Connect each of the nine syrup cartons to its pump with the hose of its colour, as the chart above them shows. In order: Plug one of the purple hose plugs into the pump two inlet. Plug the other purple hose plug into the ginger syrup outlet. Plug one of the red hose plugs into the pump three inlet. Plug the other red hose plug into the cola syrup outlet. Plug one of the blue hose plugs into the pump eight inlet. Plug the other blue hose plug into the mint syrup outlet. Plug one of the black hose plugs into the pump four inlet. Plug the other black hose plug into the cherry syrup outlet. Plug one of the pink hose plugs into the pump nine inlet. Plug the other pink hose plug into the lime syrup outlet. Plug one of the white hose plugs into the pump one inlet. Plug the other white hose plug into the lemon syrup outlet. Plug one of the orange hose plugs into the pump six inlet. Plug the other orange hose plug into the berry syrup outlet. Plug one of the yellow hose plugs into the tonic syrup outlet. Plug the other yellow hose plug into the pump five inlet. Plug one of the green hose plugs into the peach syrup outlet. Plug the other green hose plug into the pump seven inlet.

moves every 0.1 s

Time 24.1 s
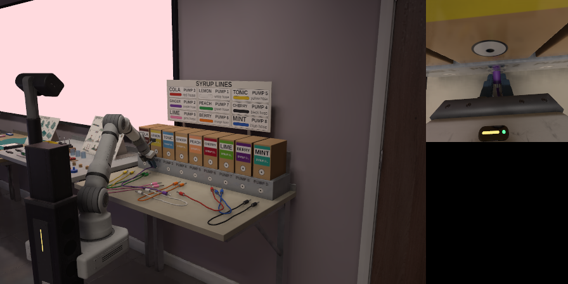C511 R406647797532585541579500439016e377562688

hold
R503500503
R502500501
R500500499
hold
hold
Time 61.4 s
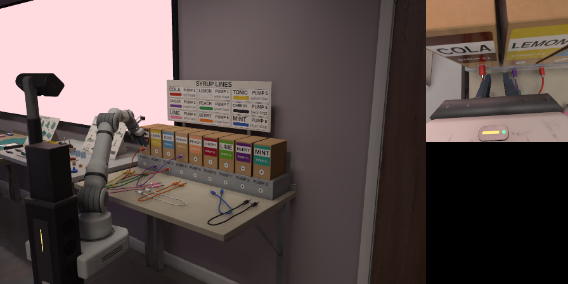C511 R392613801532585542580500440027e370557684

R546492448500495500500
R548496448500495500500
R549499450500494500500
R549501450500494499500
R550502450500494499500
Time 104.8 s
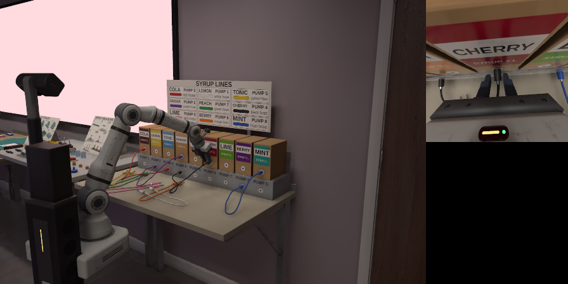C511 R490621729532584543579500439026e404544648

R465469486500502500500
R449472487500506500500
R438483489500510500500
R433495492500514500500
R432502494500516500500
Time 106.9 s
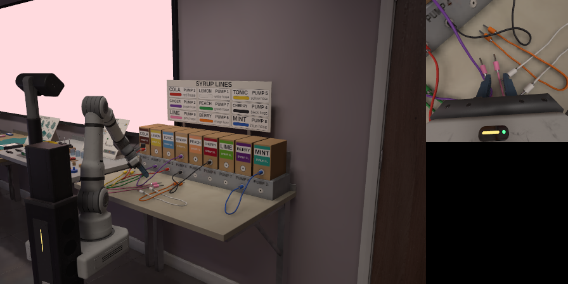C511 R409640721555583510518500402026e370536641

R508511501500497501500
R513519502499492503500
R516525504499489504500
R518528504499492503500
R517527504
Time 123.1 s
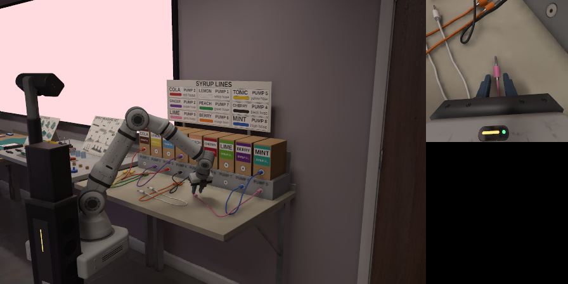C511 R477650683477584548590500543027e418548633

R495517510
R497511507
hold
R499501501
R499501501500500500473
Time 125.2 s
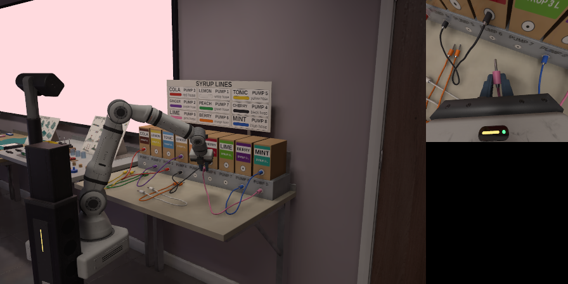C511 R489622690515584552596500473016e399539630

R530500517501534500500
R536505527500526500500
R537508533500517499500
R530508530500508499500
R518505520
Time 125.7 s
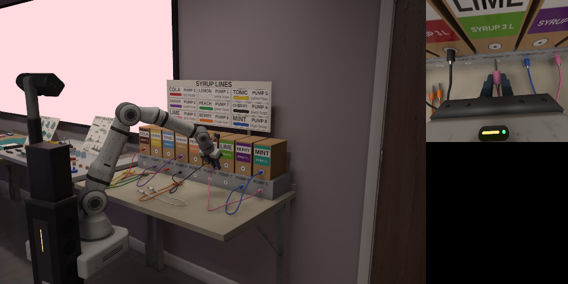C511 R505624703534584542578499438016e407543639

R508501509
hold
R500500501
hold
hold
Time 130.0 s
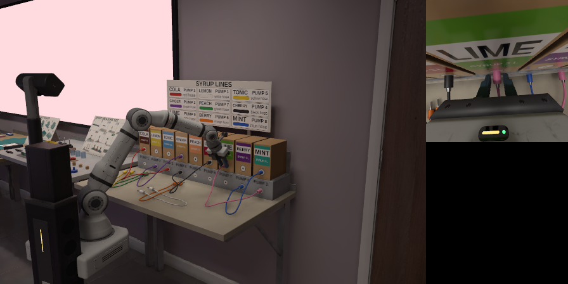C511 R514623713533585541578500438026e416549645

R480475488499499501500
R467469484500497501500
R451472481500490500500
R439483481499482500500
R433495484499475501500
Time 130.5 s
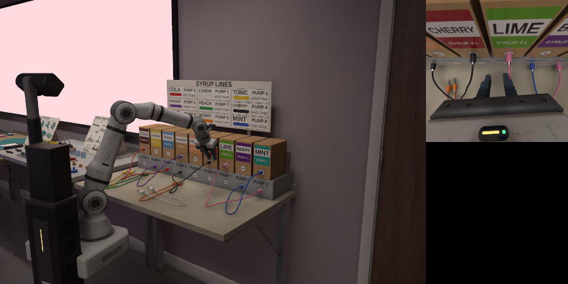C511 R494611706527585545586499448026e399540636

R431502485499471501500
R430508486499468501500
R430511487499467501500
R430515487499466501500
R431518487499465501500
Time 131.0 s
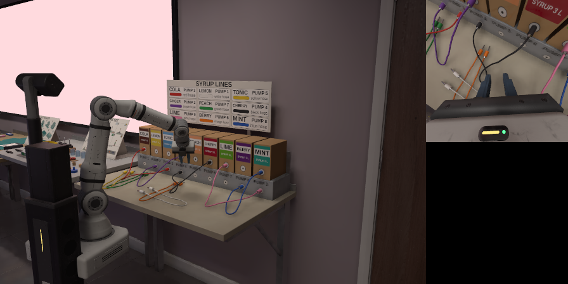C511 R459615698500586551600500501026e382535627

R431522487499465501500
R433525488499465501500
R435529489499465501500
R438532490499467501500
R444536493499471500500
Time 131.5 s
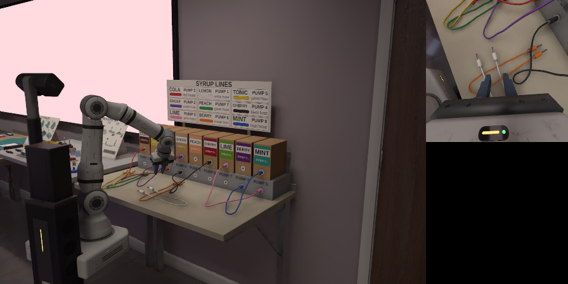C511 R425629693471586541582501557026e374534623

R454537497499477500500
R469530501499486500500
R484520503500494501500
R493510502
hold
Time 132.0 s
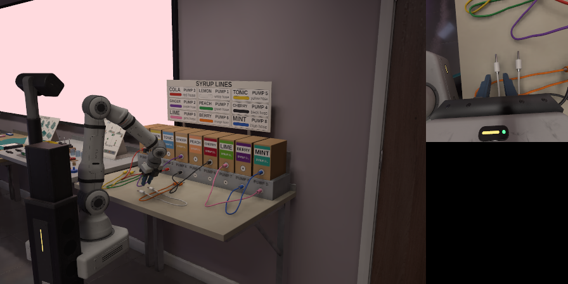C511 R410642692462587533567501574026e377534626

hold
hold
R499503501
R497508503500500499500
R493516506
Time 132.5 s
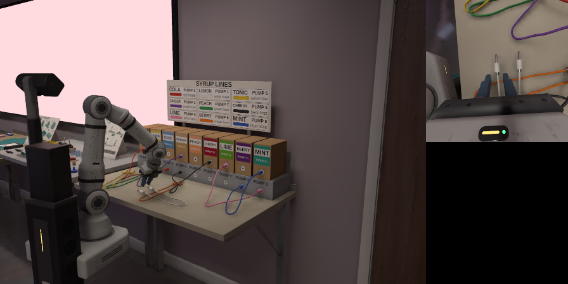C511 R410643693462587533567501574026e377534627

R491521508501499499500
R490524509
R491523508
R493518506
R495511504
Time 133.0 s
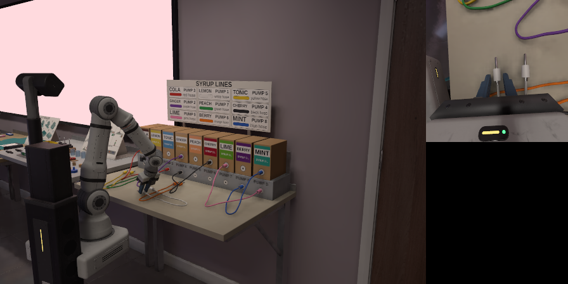C511 R405654697463587533566500575026e382535633

R498505502
hold
hold
R500501500500500500473
hold
hold
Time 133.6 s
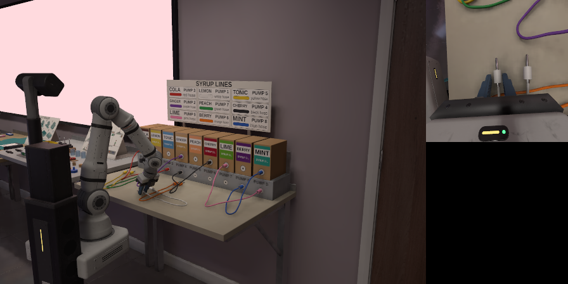C511 R404655697462587533566500575019e383536634

R501501502
hold
hold
hold
R500491501
R501479501500502500500
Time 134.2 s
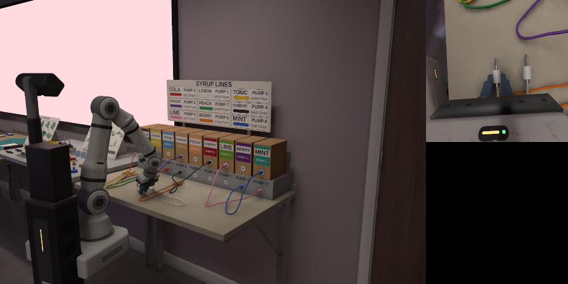C511 R405654697463587533567500575016e382535633

R501458501501503500500
R503441500501504500500
R507428499502507501500
R510422499502510503500
R513420499503511504500
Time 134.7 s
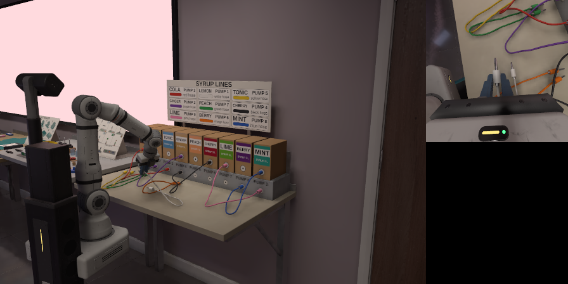C511 R407624698466585539574499567016e367533618

R514420499503512503500
R515420499504512503500
R514419500504513503500
R513419502504513503500
R510420505504513503500
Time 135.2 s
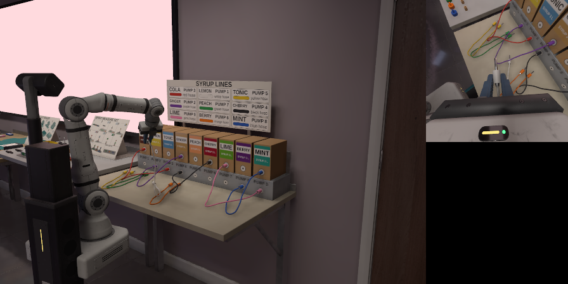C511 R415583698472581551587499549016e358534611

R507420509504512502500
R504420513504512502500
R502420516504512502500
R501420517504512502500
R500421518503512501500
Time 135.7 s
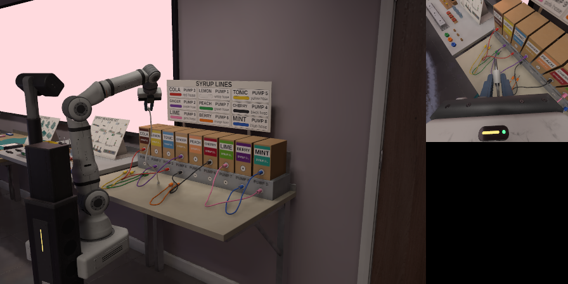C511 R417542704482577561596499528016e362534614

R498424521503512501500
R487436531503512501500
R474453543502512501500
R461481553500511500500
R455509556499508500500
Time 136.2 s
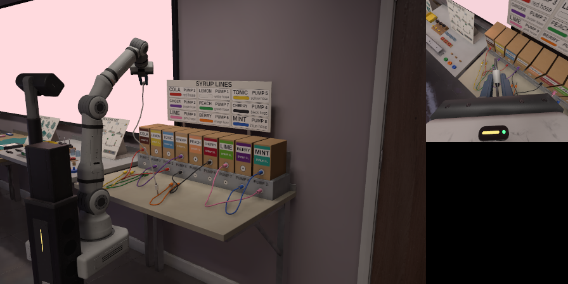C511 R408514721496576565600499507016e373534627

R457535552498506501500
R462552546497505501500
R468562540497504501500
R471567537496504500500
R474570536496504501500
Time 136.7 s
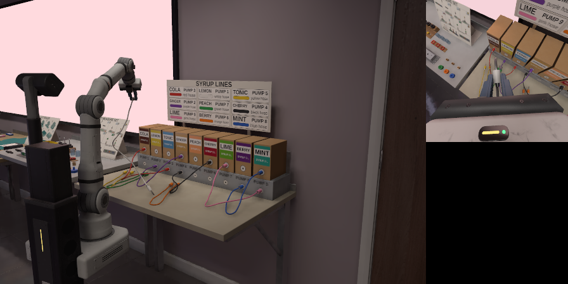C511 R389539743502579561600500498016e370534626

R476571537496504503500
R484571540497506506500
R491570542498508509500
R498570545499510513500
R502569546500511515500
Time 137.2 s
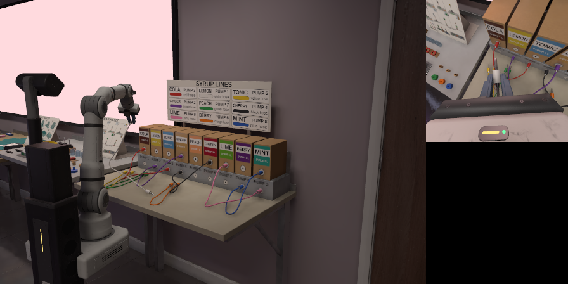C511 R382575764499582557598511485016e371535639

R504569546501511516500
R505569545502511517500
R505570541504512519500
R505569536506513520500
R504562527508512520500
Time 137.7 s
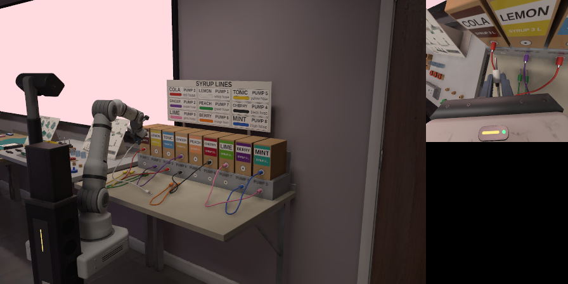C511 R384609785486577563585542467016e376542660

R503554520509511519500
R503546514509510517500
R501541513508509515500
R498538515507509513500
R495537518506508510500
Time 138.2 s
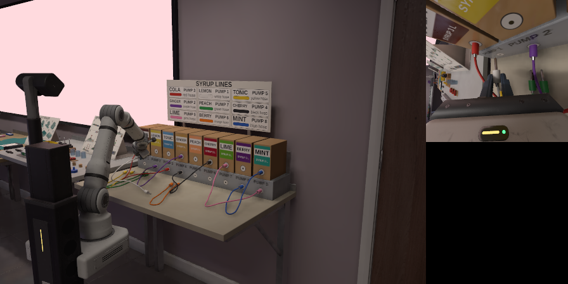C511 R384632794478561576562569463016e380549671

R489537523505508507500
R484534527503508504500
R483525525501507502500
R487515518500504500500
R493506509
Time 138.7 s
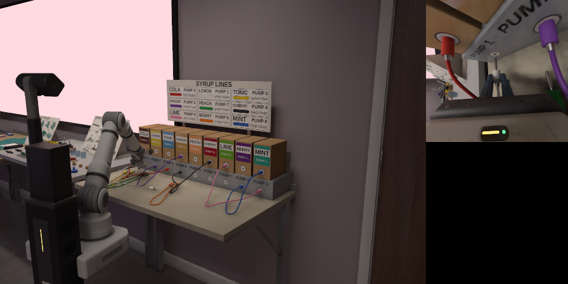C511 R378647805483557581553574459016e377558684

R497502503
R500500500501501500500
hold
hold
hold
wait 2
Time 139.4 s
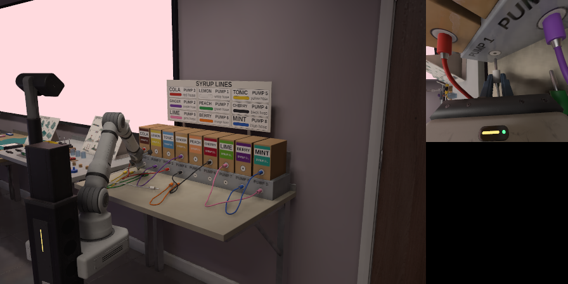C511 R377648806484556581553574459016e377559685

hold
R501499501
R502499503499499501500
R503499504
R504500504
R504500505
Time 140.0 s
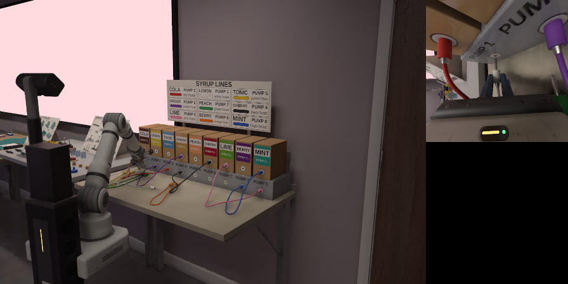C511 R378647807483557580553574459016e378560686

R504500505
R503500505
R503499505
R504499505
R504499505
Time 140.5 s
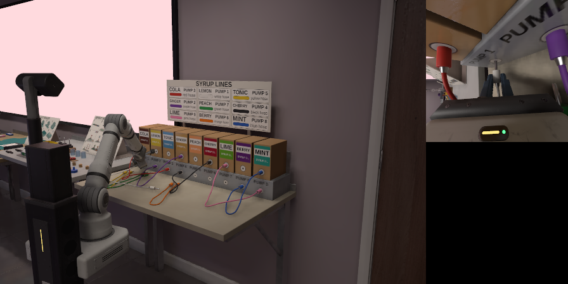C511 R380647810483557580553574459016e379561688

R504499504
R504499505500500500500
R505499506
R506500507
R505500506
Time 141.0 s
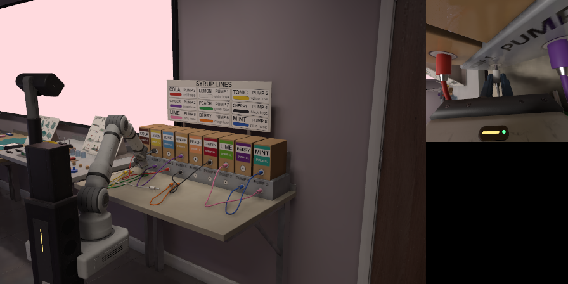C511 R381647812482557580553574459016e380563689

R505500507
R506500508
R507500510
R509500511
hold
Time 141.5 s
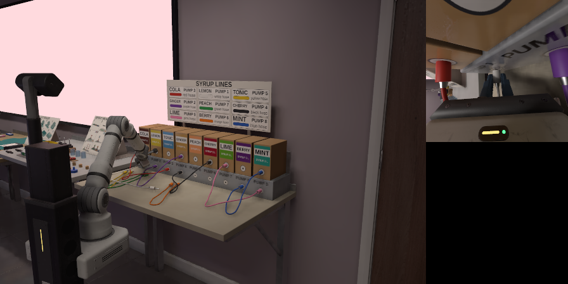C511 R383647814482557580553574459016e381564690

hold
hold
R504500505
R505500506
hold
hold
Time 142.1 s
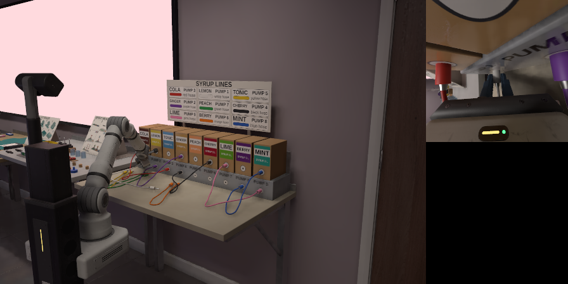C511 R383647814481557580553574459016e381565691

R503500503
R501500500
R500499499
hold
hold
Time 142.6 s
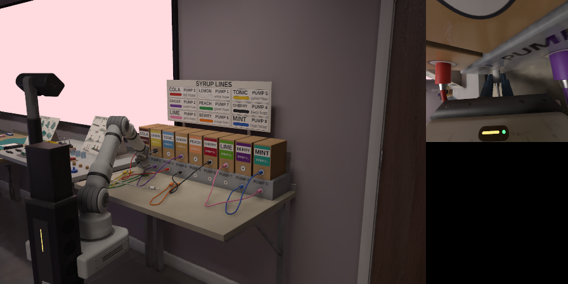C511 R383647814482557580553574459016e381564690

R500499499500500500511
hold
hold
hold
R500500500
hold
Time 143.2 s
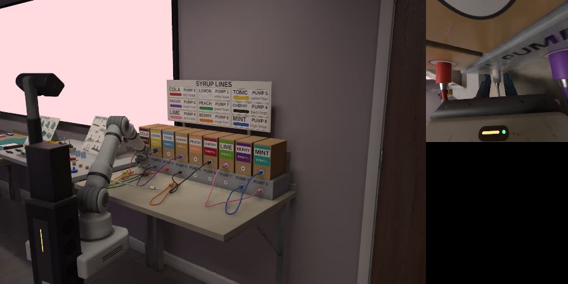C511 R383647814482557580553574459027e381564690

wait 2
R500496494
R499490485
R499478471
R498467459
R498457452
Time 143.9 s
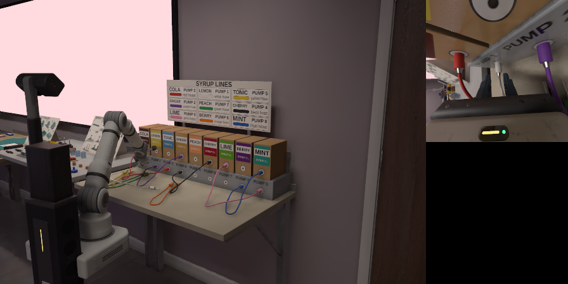C511 R383640804482557580553574459027e379555680

R499452450
R500449450
R502447451499500500500
R504446452498501499500
R506449454497504498500
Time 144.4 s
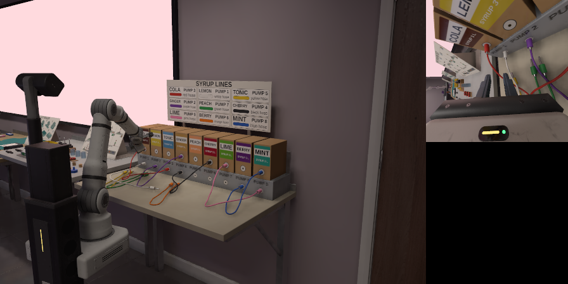C511 R383614779483557580553574458027e375539651

R508458459496508497500
R510467464495511495500
R511473467494512494500
R511478470493513494500
R512486473492515495500
